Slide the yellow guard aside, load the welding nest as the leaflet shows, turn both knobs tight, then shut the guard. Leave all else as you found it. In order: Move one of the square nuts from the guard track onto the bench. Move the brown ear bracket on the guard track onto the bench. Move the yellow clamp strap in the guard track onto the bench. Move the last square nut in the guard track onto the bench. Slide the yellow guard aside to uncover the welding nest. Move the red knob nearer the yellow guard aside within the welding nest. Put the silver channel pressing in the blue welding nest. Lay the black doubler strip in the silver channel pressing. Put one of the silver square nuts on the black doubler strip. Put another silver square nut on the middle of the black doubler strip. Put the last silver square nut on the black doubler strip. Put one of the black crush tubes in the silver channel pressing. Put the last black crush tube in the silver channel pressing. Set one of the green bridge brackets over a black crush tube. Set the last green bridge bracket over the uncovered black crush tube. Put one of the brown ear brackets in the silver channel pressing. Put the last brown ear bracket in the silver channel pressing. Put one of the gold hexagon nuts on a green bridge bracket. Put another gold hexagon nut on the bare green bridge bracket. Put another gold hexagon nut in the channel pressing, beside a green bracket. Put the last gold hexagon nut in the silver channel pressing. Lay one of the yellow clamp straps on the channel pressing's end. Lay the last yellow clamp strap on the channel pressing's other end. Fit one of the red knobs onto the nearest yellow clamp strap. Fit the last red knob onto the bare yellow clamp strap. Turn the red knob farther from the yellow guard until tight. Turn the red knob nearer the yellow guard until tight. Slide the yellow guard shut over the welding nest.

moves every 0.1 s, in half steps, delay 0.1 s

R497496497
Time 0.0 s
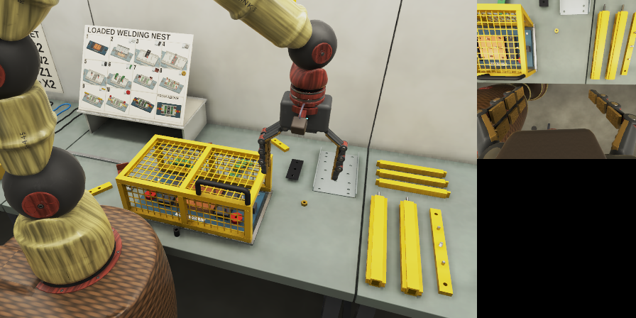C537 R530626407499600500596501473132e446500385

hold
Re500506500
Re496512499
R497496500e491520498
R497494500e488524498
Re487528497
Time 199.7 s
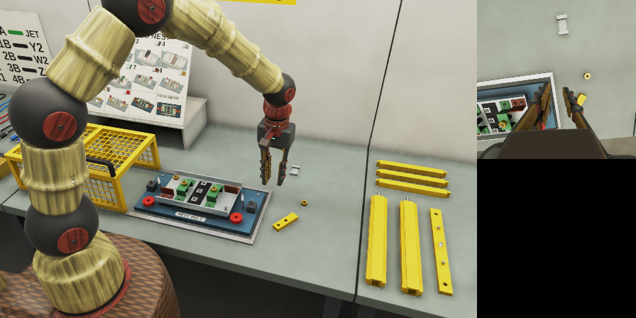C537 R526673460499600500591501458028e461539410

R598540480500510497500
R563530487
R529514493501504496500
hold
hold
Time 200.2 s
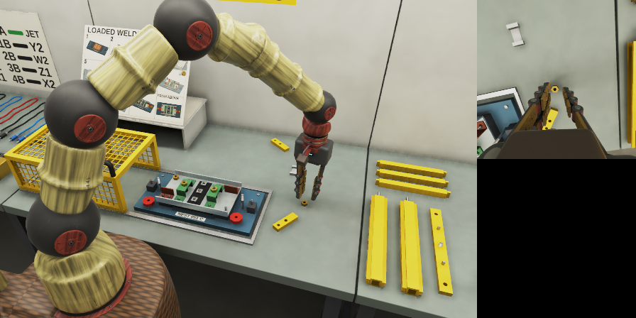C537 R547682456499600500587501451028e476549413

hold
hold
hold
R497498500
R494496501
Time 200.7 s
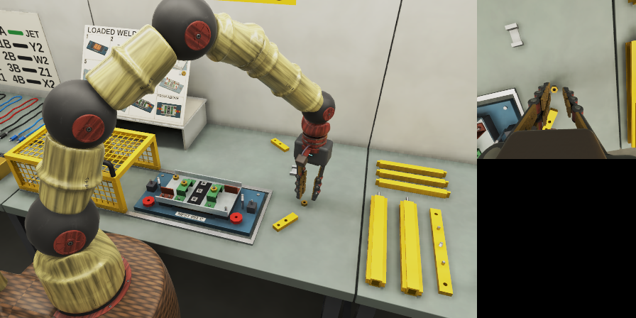C537 R547682456500600500587500451028e476549413

hold
hold
hold
R496514502500502500500
R493532505500504500500
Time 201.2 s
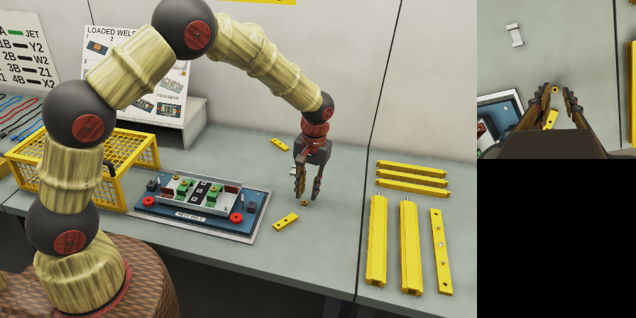C537 R547682456500600501587500451028e476549413

R493538505
R496526502
R497510497
hold
hold
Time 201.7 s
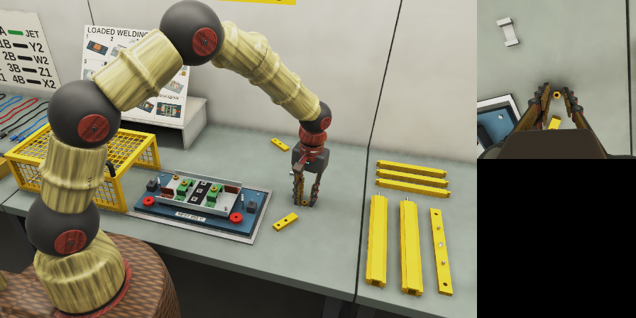C537 R546690457500600500586500449028e478552415

R498496499500500500481
hold
hold
hold
hold
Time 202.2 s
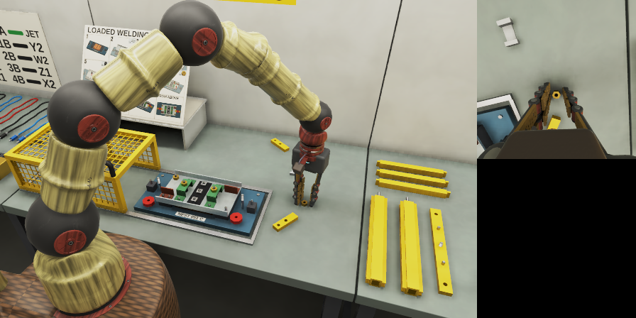C537 R547690457500600500586501449025e478552415

hold
hold
hold
hold
hold
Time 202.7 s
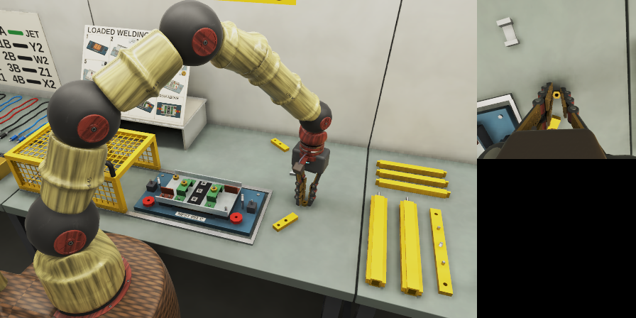C537 R546690456500600500586500449016e478552415

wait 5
R496494499
hold
hold
R498496499
hold
R490486497
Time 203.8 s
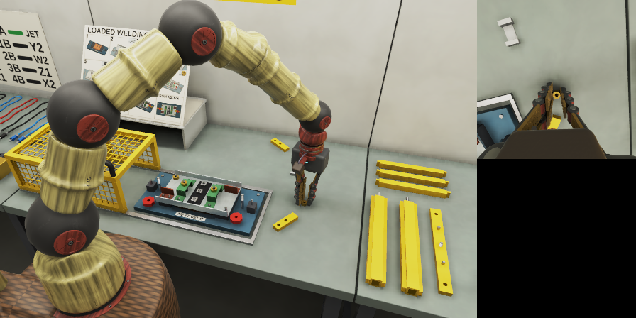C537 R546689457500600500586500449016e478552415

R474464491500504500500
R446444484500506497500
R415434476500510500500
R392438470500512500500
R386440468499514502500
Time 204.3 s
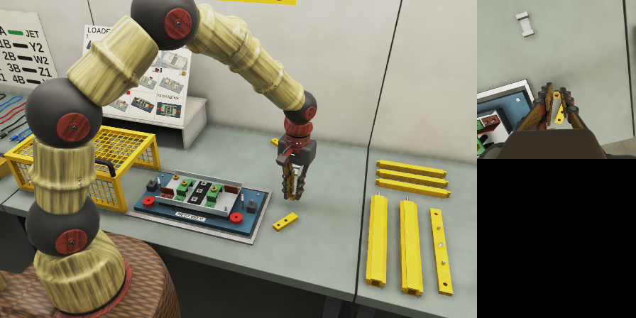C537 R534679453501600501584500445016e468543410

R385446467497514503500
R382454467499514504500
R378470466500514503500
R376486464500514503500
R389504468499512504500
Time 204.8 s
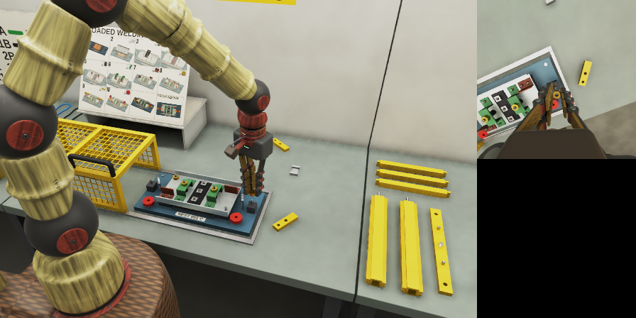C537 R505669445502600501576499435016e444530399

R414520475499510504500
R445524485
R475514492
R493502496500502500500
R500496497
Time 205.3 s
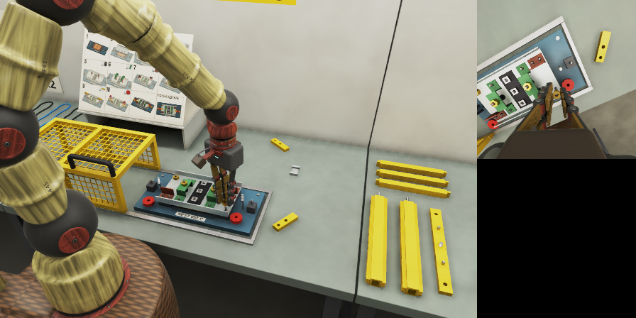C537 R489673441500600500573500431016e435527394

hold
R498498499
R499506502
R499516502
R499520502
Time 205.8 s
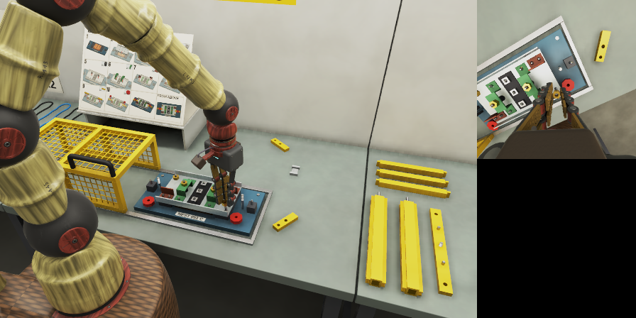C537 R489674441500600500572500431016e435527394

R498518499
R498518499
R497520497
R498514499
hold
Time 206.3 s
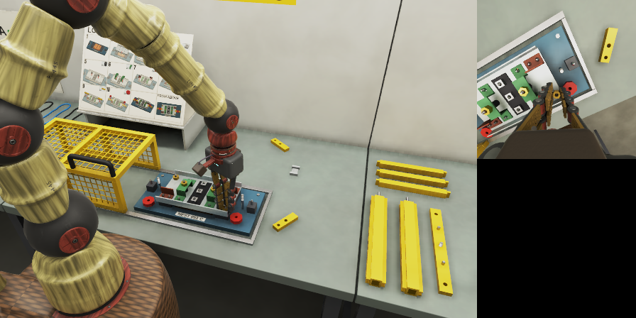C537 R489680441501600500572500431016e439530397

hold
hold
R497498497500500500510
R497498497500500500506
hold
hold
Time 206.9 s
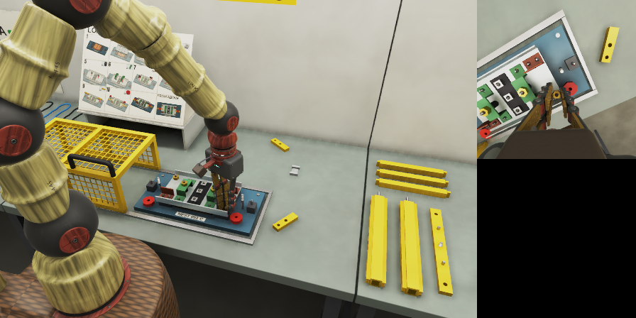C537 R489680441500600500572500431018e439530397

hold
hold
R501482498
R501458498
R510438498500502500512
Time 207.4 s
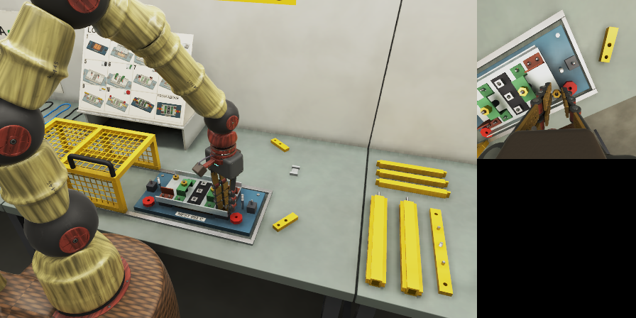C537 R489678441500600500572500431022e438529397

R521432497
R548446493500506500500
R579466490500508500500
R602492486500512500500
R615510487500514500500
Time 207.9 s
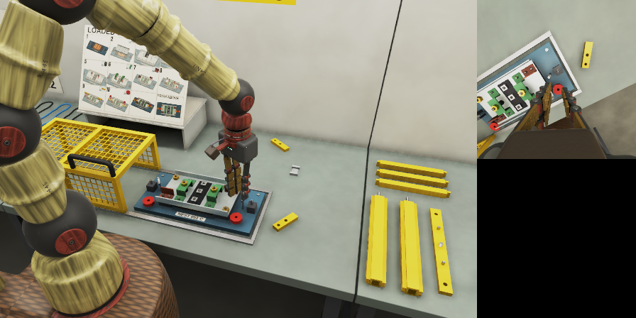C537 R501666440500600500569500428026e437527393

R611532486500514500500
R601554488498512499500
R580564488498508499500
R557560491500506497500
R534542494
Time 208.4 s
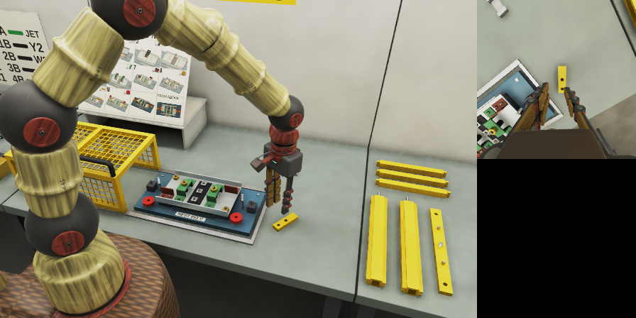C537 R526677437498600500561501421034e458535400

R511520496500502497500
hold
R497496500
hold
hold
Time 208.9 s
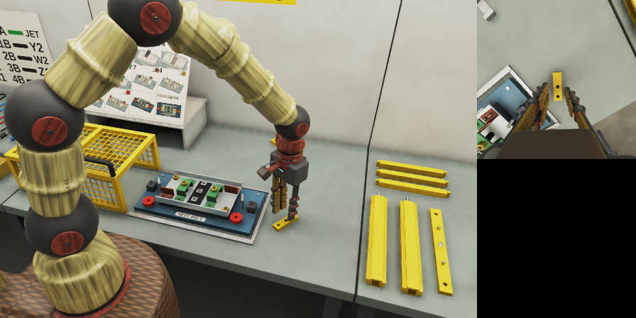C537 R529681437500600500560500420034e463539402

hold
R501516496
R504532495
R503540497
R501528498
R497514497
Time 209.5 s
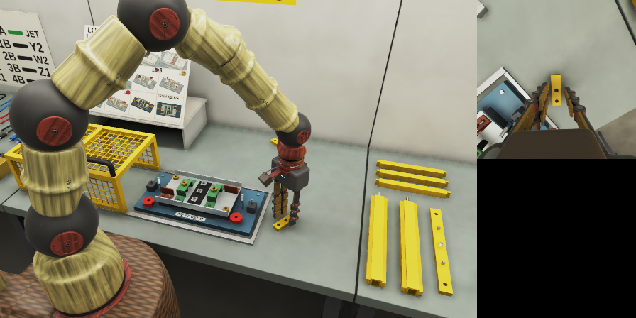C537 R530687437499600500560500420034e466541403

hold
hold
R497496497501500498479
hold
hold
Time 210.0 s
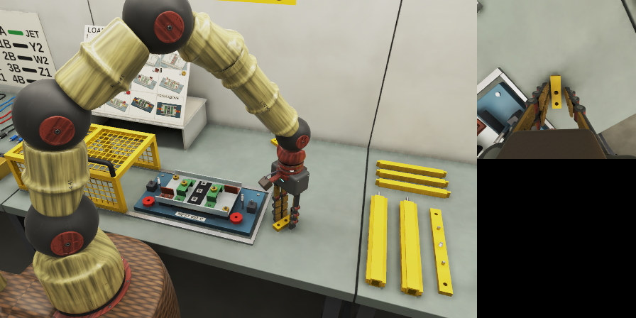C537 R530689436500600500560500420034e467542404

hold
hold
hold
hold
hold
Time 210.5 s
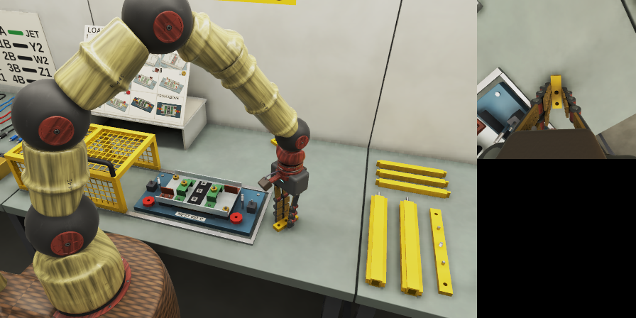C537 R530689436500600500560500420022e467542403

hold
hold
hold
hold
R489470504500504500500
R475440508500508500500
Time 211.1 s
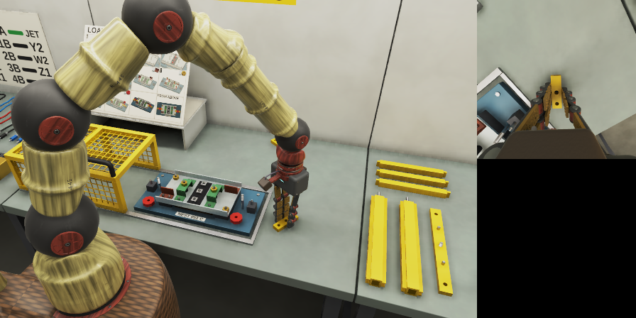C537 R530689436500600500560500420022e467542403

R452412517500514500500
R423406524500520500500
R402418533500528500500
R387438539502534501500
R377462541500536503500
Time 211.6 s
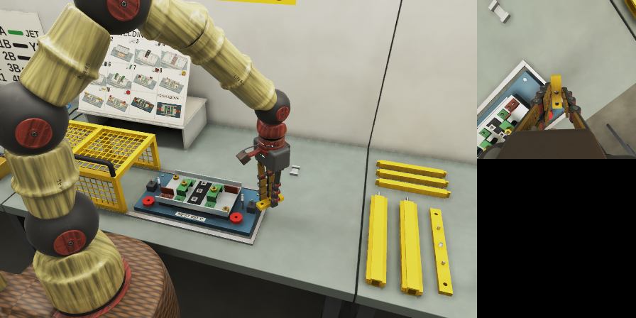C537 R516671441501600500548499412021e450532399

R376474543500538503500
R373486543500538503500
R372490544502538504500
R370496543502538504500
R372496544503538503500
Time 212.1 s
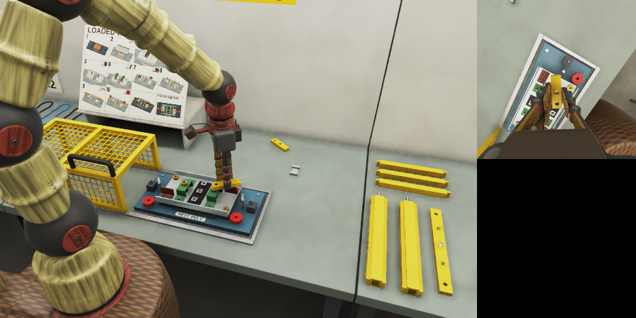C537 R485666452501600499518499402021e432526395

R370498543503538503500
R370496543502538504500
R372498544502538504500
R378502544502538504500
R395512535502532504500
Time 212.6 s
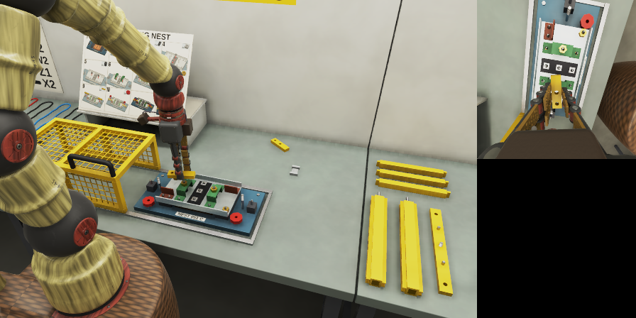C537 R450666464502600499482500402021e421525394

R421518526502524504500
R457514514
hold
hold
R503496497502502501500
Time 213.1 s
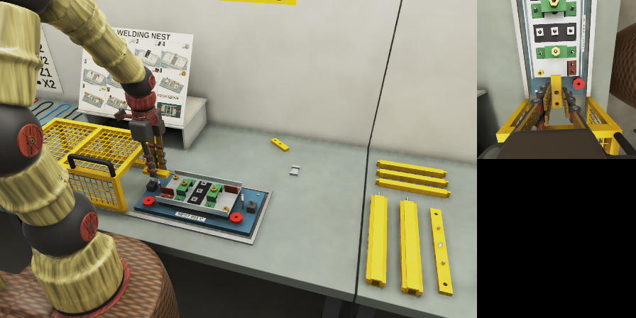C537 R437669469500600500468500405021e419526397

hold
hold
hold
hold
R504498498
hold
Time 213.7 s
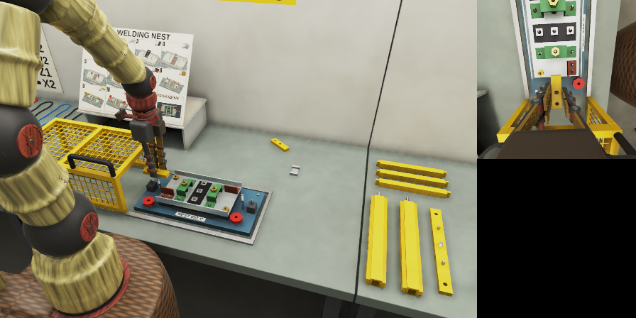C537 R437669469500600500468500405021e419526397

hold
hold
R501508496
R502520494
R502528494
R503528497
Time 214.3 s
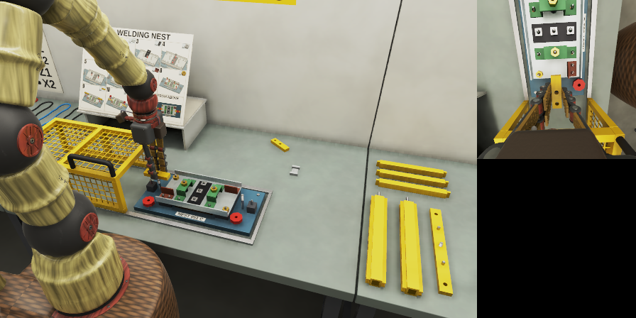C537 R437671469500600500468500405022e420526399

R503532497
R501532496
R500520497
hold
hold
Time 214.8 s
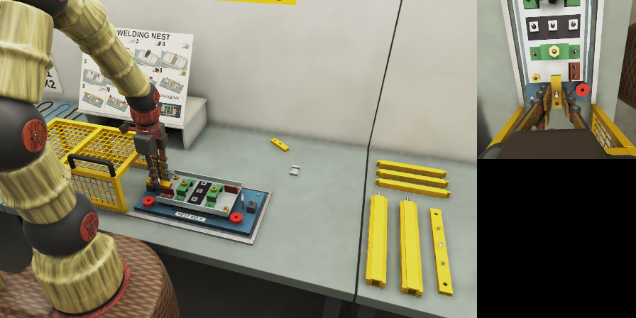C537 R437679469500600500468500405022e421529404

hold
R501498498500500500510
R501498498500500500508
hold
hold
hold
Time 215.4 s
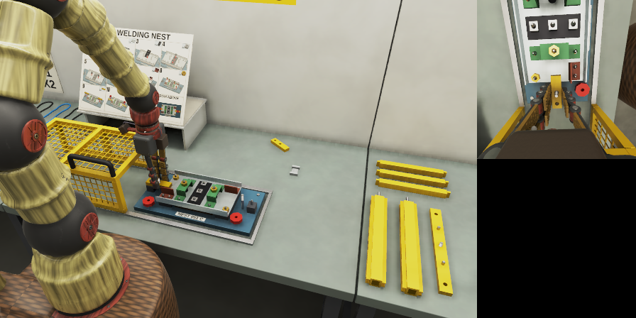C537 R437679469500600500468500405024e421529404

hold
R501492498
R503468497
R504442498500498500500
R516430506500496500500
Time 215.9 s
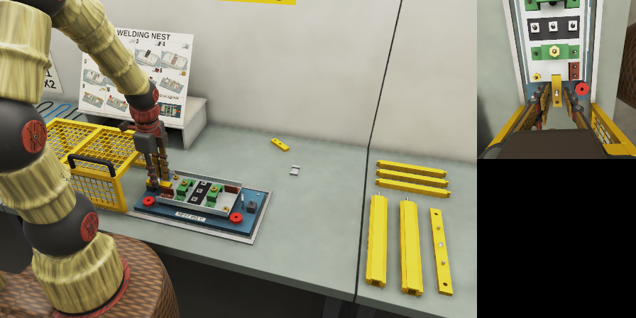C537 R438676469500600500468500405030e421528403

R531436516500492500540
R562456538500484500540
R587476554499476502540
R607494565497472500540
R613504568498470499540
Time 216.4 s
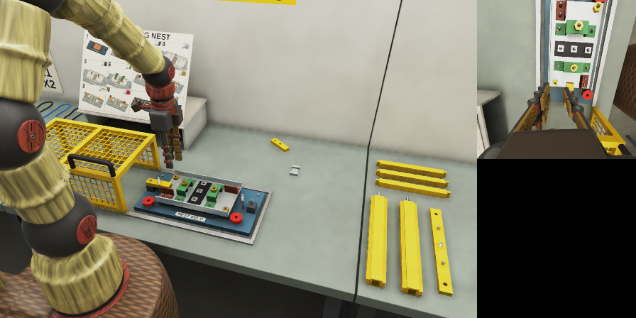C537 R451665477499600500480500402030e423526402

R613512568501468498540
R611518567503468497540
R611520567503470497540
R610522568501470496537
R610522568501470498500
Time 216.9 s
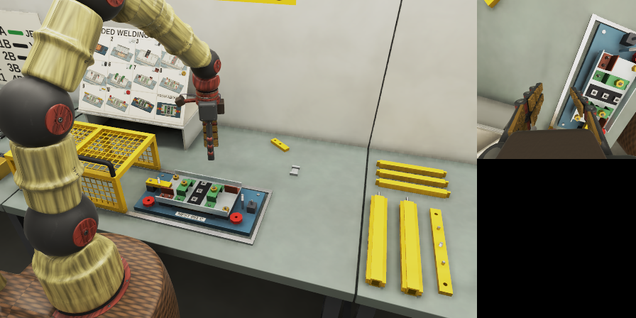C537 R482670497499600500509500400070e441537424

R610522568501468498500
R610522568503470497500
R610520568503470497500
R608522567503470497500
R609522570503470497500
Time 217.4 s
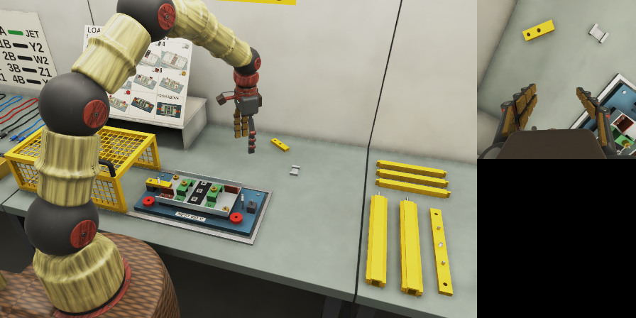C537 R507675513499600500533500406090e455549437

R607522568501470496500
R603520567501470496500
R588518557503474497500
R566516542503480497500
R535508521
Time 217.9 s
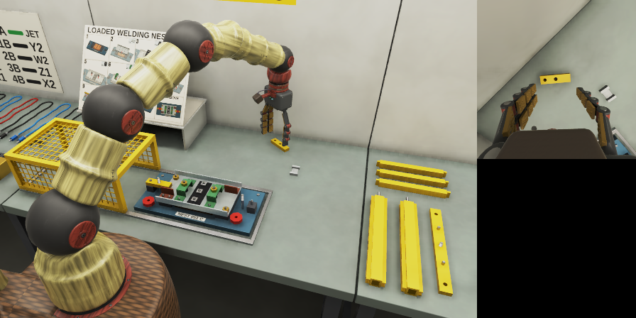C537 R532681529499600499555500416090e472571451

R509500508
R497494500501500498500
hold
hold
hold
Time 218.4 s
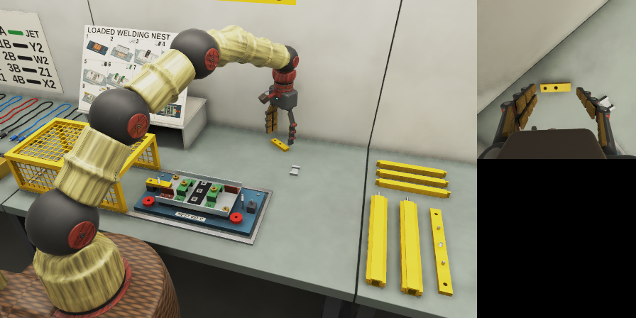C537 R536682531500600500557500418090e474576453

hold
R496494499
R493494499
R493494499
hold
hold
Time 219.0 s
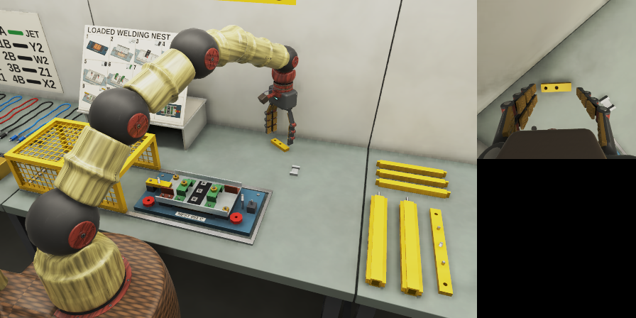C537 R535682531500600500557500418090e474576453

hold
R498514499
R500532500
R498540499
R500530500
R498512499
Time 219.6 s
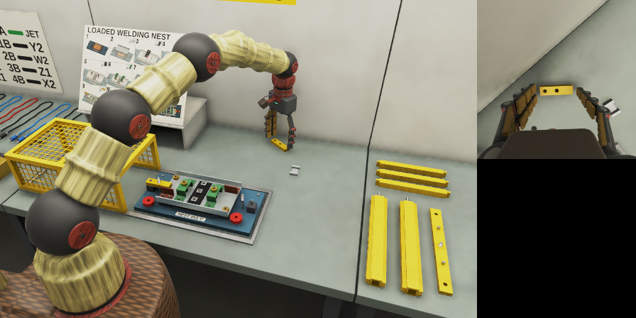C537 R535688531500600500557500418090e475579454

hold
hold
R497496497500500500479
hold
hold
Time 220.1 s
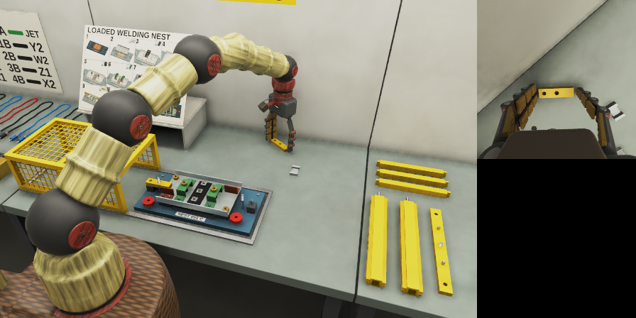C537 R535689531500600500557500418090e475580454

hold
hold
hold
hold
hold
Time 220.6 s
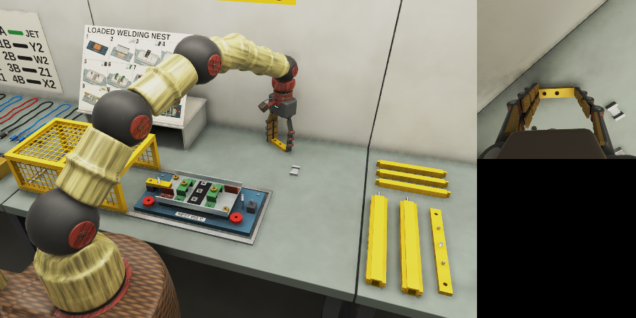C537 R535690531500600500557500418078e475580454

hold
hold
hold
hold
R497466495501502498500
R493440489501506498500
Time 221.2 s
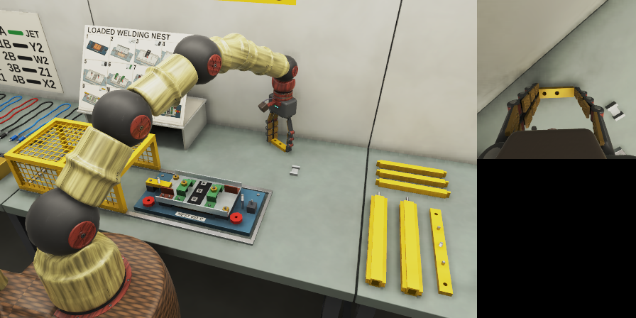C537 R535689531500600500557500418077e475579454

R488426474501520498500
R477444452499538502500
R471462432499556502500
R467470421499568502500
R462472414500572500500
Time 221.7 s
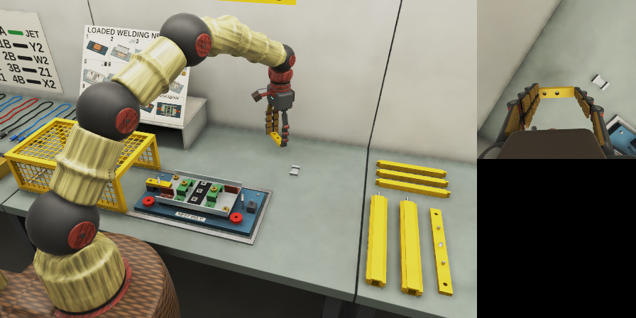C537 R531677521500600500530500404077e471566447

R461472413500572500500
R461474413499572502500
R462476414500574503500
R464476415499574502500
R462474414499574502500
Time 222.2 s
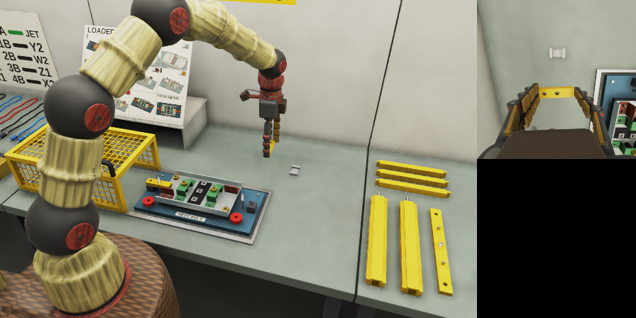C537 R522672499501600501466501406077e463549432

R462474411499572502500
R464472412499572502500
R462474414499572502500
R464474415499574502500
R462476414499574502500
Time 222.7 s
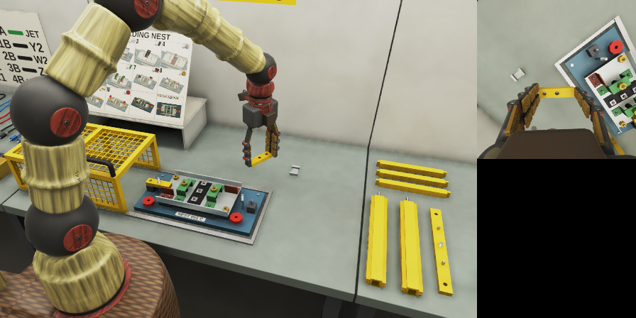C537 R513666477501600501416501445077e453537417

R464478412499574502500
R464480412499572502500
R462486414499572502500
R464494421499566502500
R469506430499558502500
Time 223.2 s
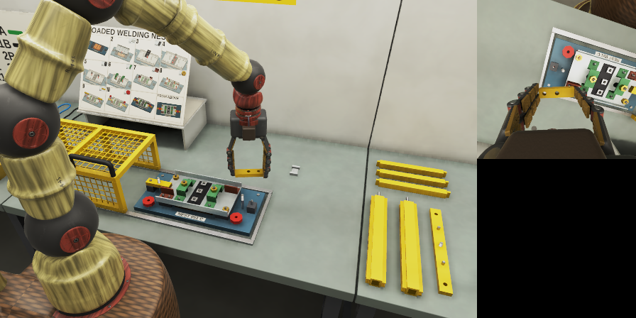C537 R503662454500600501401500512077e441528399

R480524452499540502500
R487540471497524500500
R495532488
R498512496
R498496499501500498500
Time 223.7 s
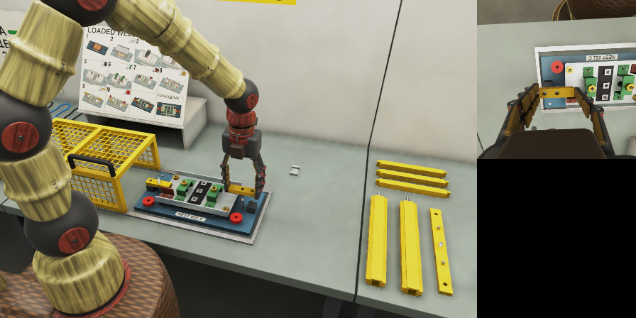C537 R500669447500600500405500532077e441529398

R497494497
hold
R497502500
R497514503
R495524503
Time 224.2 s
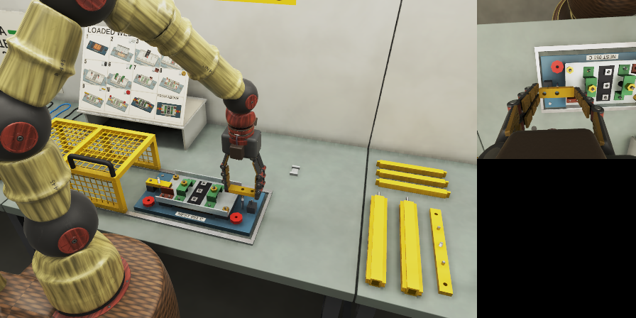C537 R500670447500600500405500532077e441529398

R496530502
R498532499
R498532499
R498524499
R497512497
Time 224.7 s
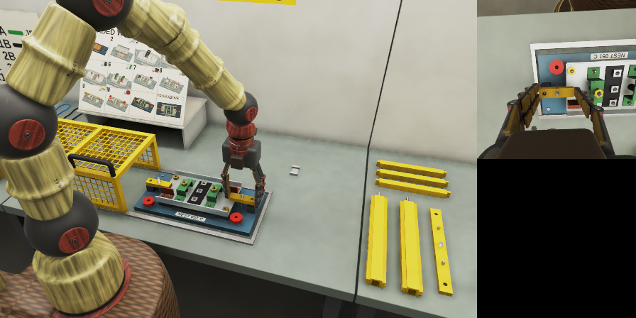C537 R500679448500600500405500532077e446533402

hold
hold
R497498497500500500510
R498498499500500500509
hold
Re506498505
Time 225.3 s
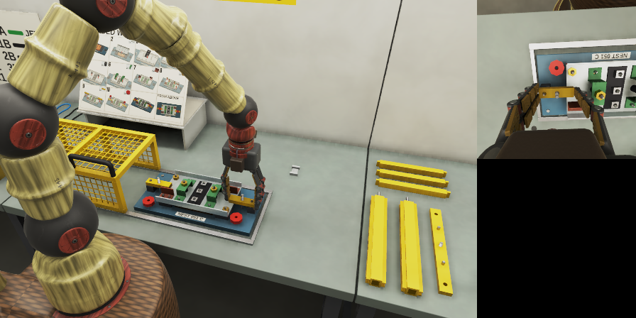C537 R500680448500600500405500532078e446533403

hold
hold
R496482499500498500500
R496452499500496500500
R490434499500486500500
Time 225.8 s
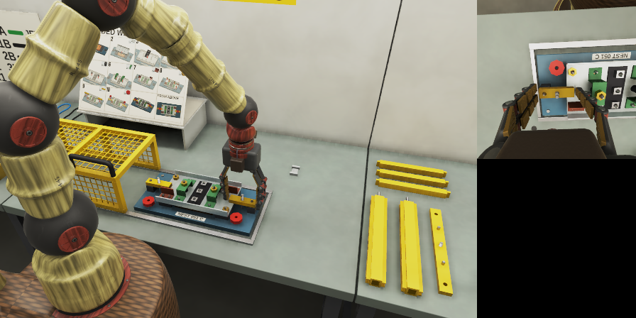C537 R500678448500600500405500531086e444531401

R480440499500472500500
R473456501500454500460
R466474503500440500460
R462488502499430502460
R459492502499428502500
